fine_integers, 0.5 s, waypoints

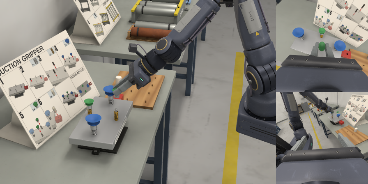R 394 -135 321, -13 95 -27, 98 8 -20, 110. L 475 484 189, 61 44 -66, 59 -81 0, 23. Camera -351 1575 951, 49 -72 -49, -82 -57 1
39367,-13477,32054,-14107,-13160,-8453,11000,47473,48442,18870,-25164,-8224,-11462,2262

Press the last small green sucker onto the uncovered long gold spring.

39395,-13479,32040,-14105,-13169,-8458,11000,46093,50812,16326,-25013,-8472,-11365,1751
